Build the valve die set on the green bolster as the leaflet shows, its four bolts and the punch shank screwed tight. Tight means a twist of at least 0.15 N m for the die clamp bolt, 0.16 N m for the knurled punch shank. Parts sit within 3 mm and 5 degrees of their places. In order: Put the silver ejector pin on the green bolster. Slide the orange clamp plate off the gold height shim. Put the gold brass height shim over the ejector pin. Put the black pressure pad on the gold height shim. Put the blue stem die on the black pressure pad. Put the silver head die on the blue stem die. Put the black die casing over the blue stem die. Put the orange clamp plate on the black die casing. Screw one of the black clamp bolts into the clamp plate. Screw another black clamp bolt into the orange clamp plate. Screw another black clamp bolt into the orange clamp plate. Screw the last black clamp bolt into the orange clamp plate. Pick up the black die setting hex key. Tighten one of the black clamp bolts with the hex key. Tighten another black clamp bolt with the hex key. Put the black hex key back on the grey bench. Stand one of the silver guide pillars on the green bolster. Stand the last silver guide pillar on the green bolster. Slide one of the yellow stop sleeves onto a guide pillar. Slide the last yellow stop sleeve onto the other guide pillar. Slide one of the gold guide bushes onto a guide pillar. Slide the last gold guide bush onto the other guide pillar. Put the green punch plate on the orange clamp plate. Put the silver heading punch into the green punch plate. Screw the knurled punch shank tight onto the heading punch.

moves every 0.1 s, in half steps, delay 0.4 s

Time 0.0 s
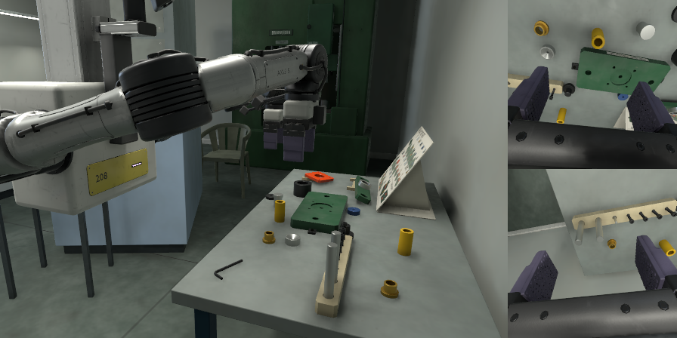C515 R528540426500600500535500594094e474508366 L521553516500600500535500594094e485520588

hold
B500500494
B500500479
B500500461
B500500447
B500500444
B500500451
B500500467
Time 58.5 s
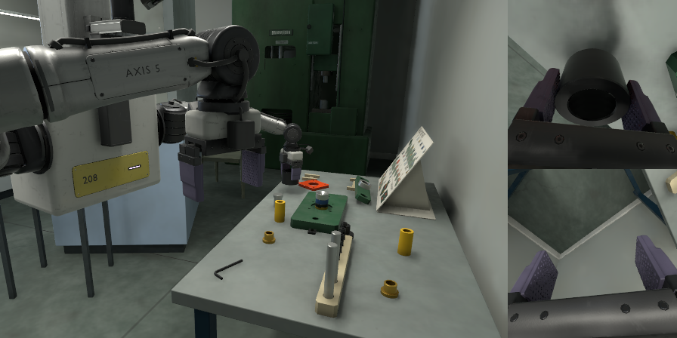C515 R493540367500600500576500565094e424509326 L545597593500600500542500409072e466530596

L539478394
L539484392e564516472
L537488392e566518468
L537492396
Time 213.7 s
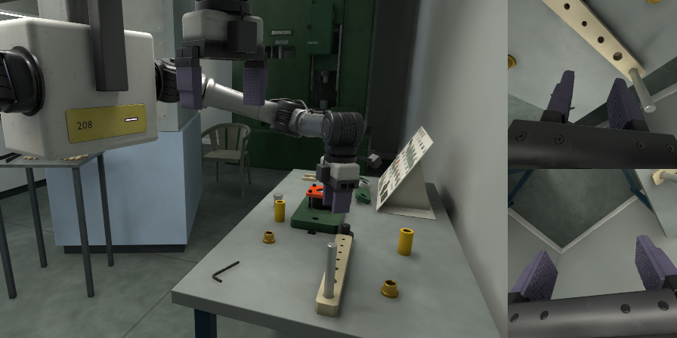C515 R493510367500600500576500565094e424480326 L550574430499600500521500402042e532532510

L490512443
L496510474
L499504492
hold
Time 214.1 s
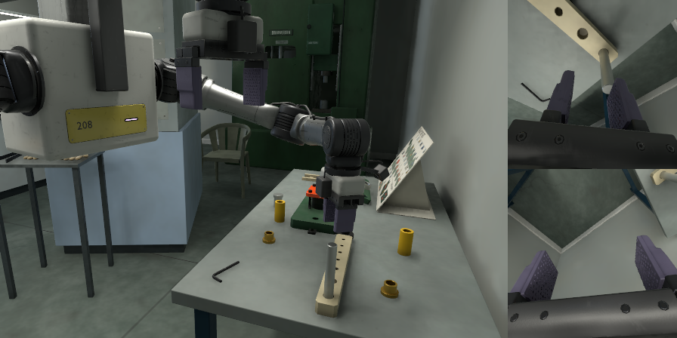C515 R493510367500600500576500565094e424480326 L547575411499600500521500402042e531533493

hold
L490514499e500502502
L482532499
L486548499
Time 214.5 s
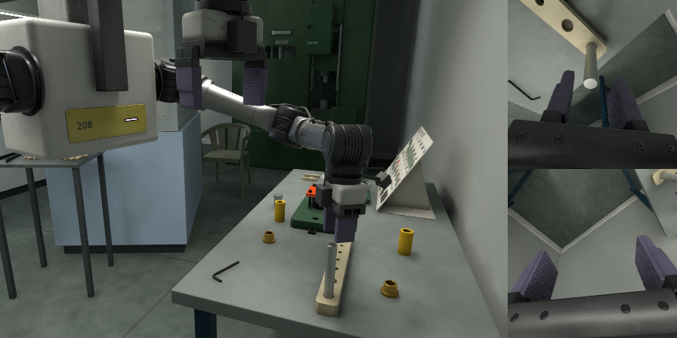C515 R493510367500600500576500565094e424480326 L546576406500600500521500402042e529534486

L494556498
L500550500
L500536500
L500520500500500498500
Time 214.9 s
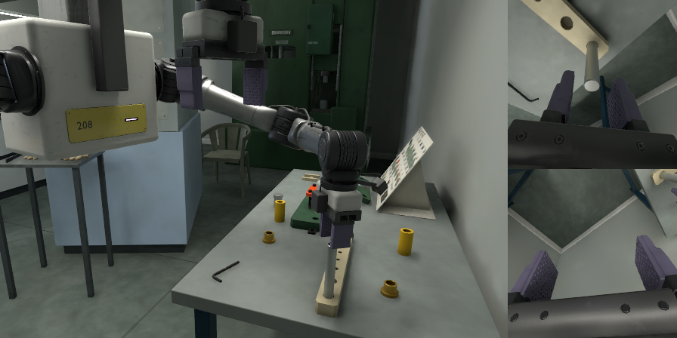C515 R493510367500600500576500565094e424480326 L543582405500600500521500402042e529536486

hold
L500500500
hold
L500500500500500500460
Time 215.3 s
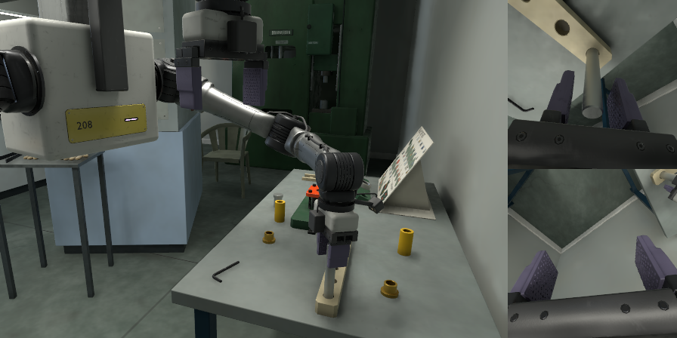C515 R493510367500600500576500565094e424480326 L543590405500600500521500402042e527540486

L500500500500500500460
L500500500500500500460
hold
L500500500500500500468
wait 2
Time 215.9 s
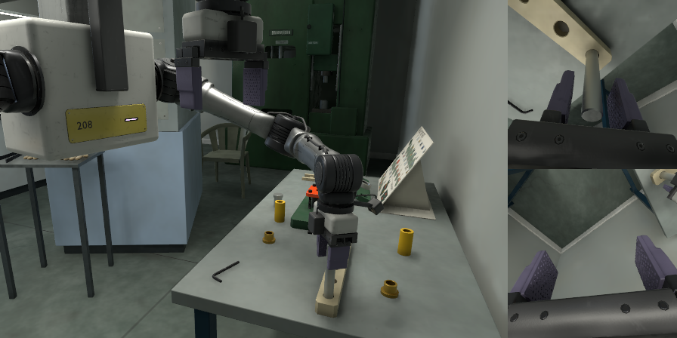C515 R493510367500600500576500565094e424480326 L543590405500600500521500402037e527540486

hold
L500496500
L500480500
L500458502
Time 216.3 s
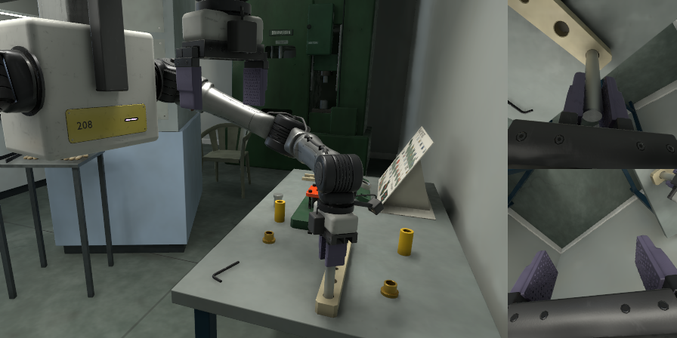C515 R493510367500600500576500565094e424480326 L543590405500600500521500402020e527540486

L503448508
L505448522
L506460553
L508470583
L513480605
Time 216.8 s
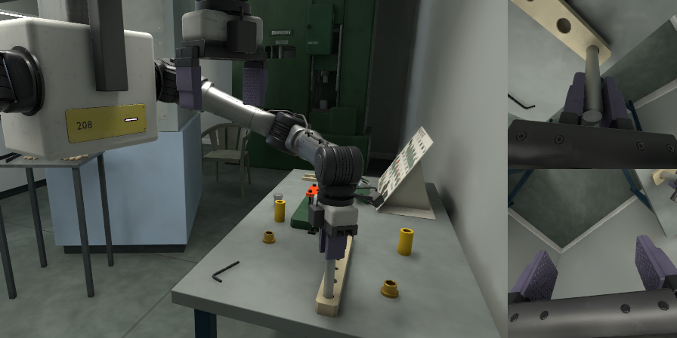C515 R493510367500600500576500565094e424480326 L543585406500600500520500402020e528538486

L512486613
L512492615502500502500e501484610
L512494613
L514494613
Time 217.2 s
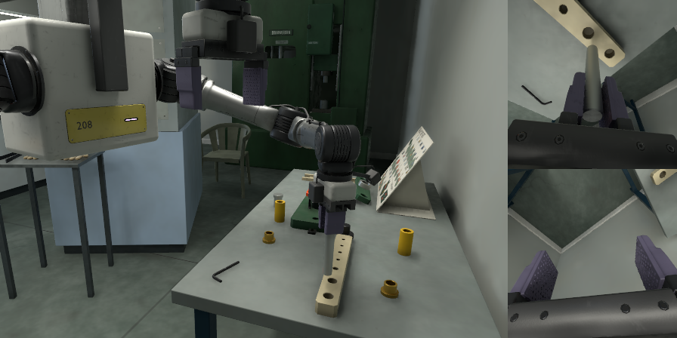C515 R493510367500600500576500565094e424480326 L545577421501600499521499402020e531535502

L514496615
L512498615
L512498615
L512500615
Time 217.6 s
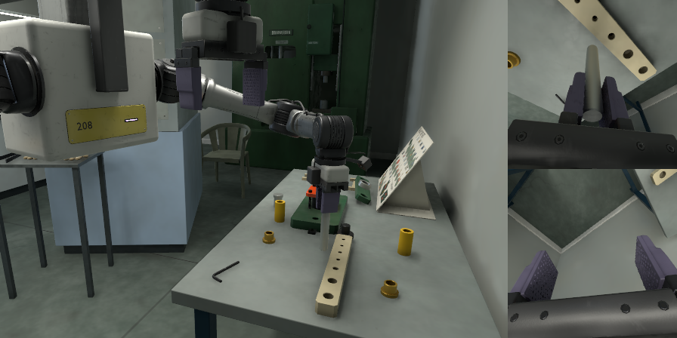C515 R493510367500600500576500565094e424480326 L548576446500600500521500402020e530532525

L514502615
L512504613
L512506613
L513510611
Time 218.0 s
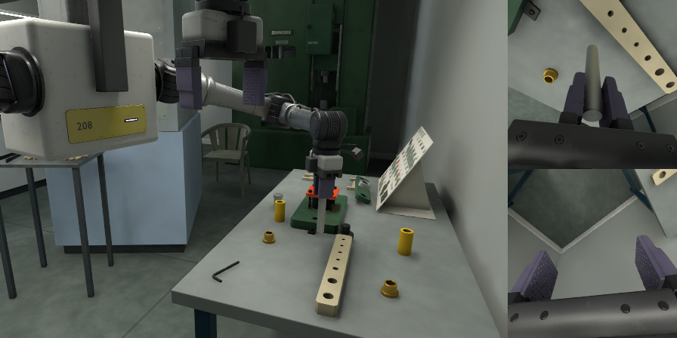C515 R493510367500600500576500565094e424480326 L550576467500600500521500402020e525529542

L511514605
L509520581
L506524553
L502516524
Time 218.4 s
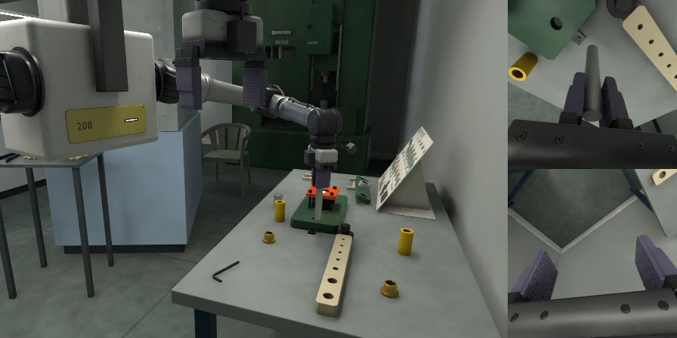C515 R493510367500600500576500565094e424480326 L553577491500600500521500402020e516522561

L501504508
hold
hold
hold
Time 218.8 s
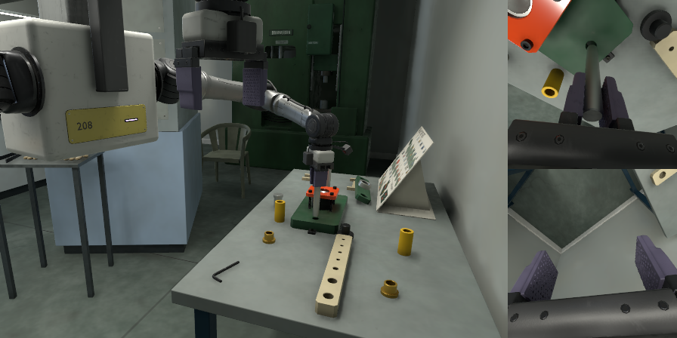C515 R493510367500600500576500565094e424480326 L554582506500600500521500402020e508517571

L500500498
L500502498498500500500
L500506500
L502508502
L502508500
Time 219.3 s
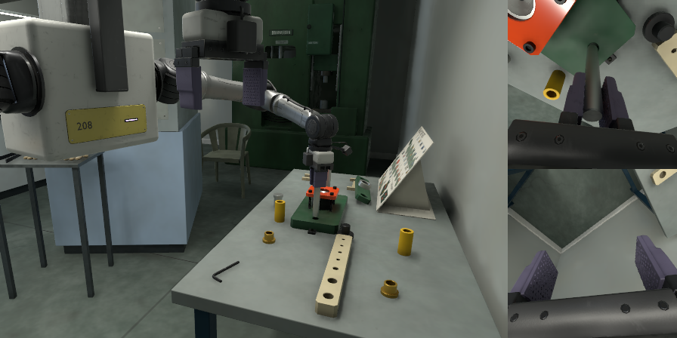C515 R493510367500600500576500565094e424480326 L554582507500600500521500402020e508517571

L500508498
L500510500
L500510500
L500508500
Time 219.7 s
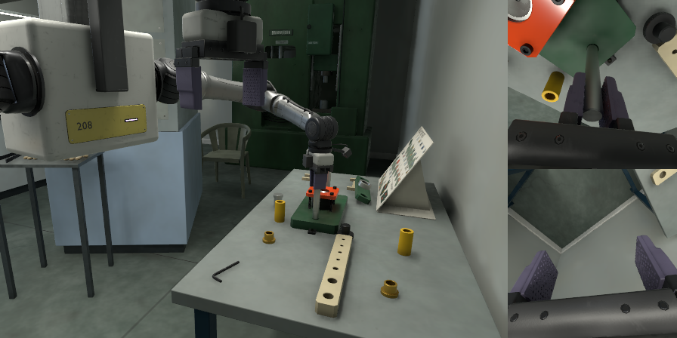C515 R493510367500600500576500565094e424480326 L554584507500600499521499402020e508517571

L500508500
L500510500
L500510500
L500510500
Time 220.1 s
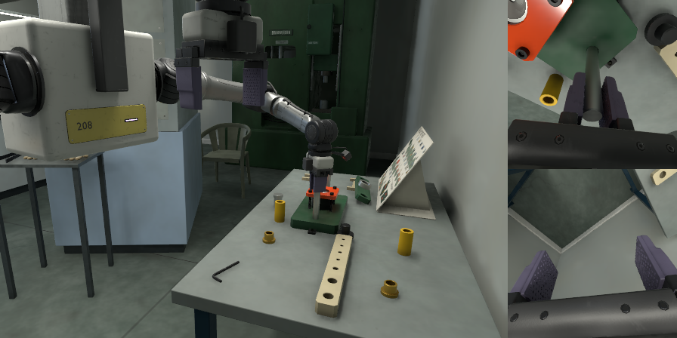C515 R493510367500600500576500565094e424480326 L554587507500600500521500402020e508518571

L500508500
hold
hold
hold
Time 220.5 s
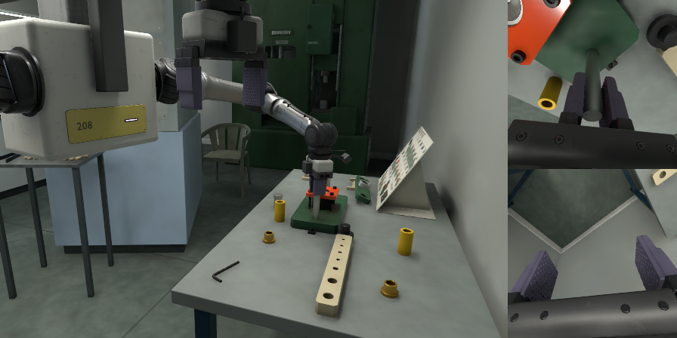C515 R493510367500600500576500565094e424480326 L554589507500600500521500402020e508519570

hold
hold
hold
hold
hold
L500500500500500500510
L500500500500500500509
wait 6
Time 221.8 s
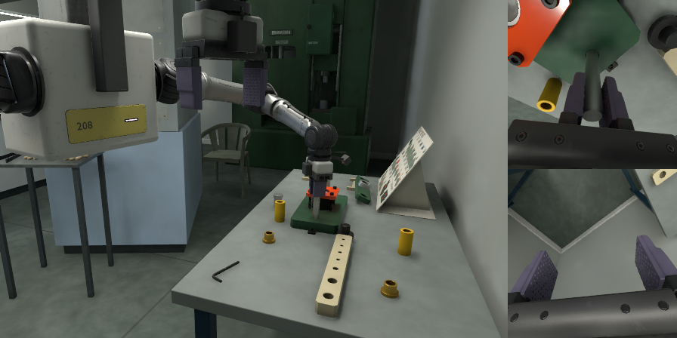C515 R493510367500600500576500565094e424480326 L554590507500600500521500402024e508519570

L500474500500500500527
L500446500
L498436504
L487444507
L461462517
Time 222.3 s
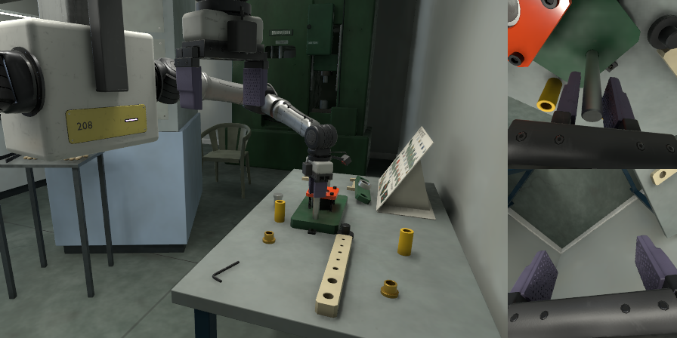C515 R493510367500600500576500565094e424480326 L554588507500600500521499402029e508519570

L434486532
L415512542
L411532544
L423558537
